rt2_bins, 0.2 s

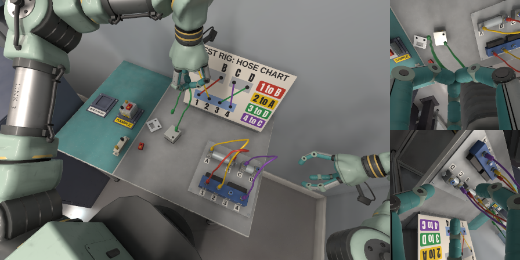R 612 -237 209, -28 43 -86, -47 72 52, 65, tips 0 -40 146, 35 20 147, -35 20 146. L 503 212 369, 2 -5 -100, 49 -87 6, 1, tips 0 8 134, 8 -4 129, -7 -5 134. Base. Camera 223 -6 765, 41 25 -88, 65 -76 9

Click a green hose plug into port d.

0 128 128 128 128 128 128 138 128 128 128 128 128 128 128 128 128 106 101 130 125 129 144 255 128 128 128 127 128 128 128 128 128 128 128 128
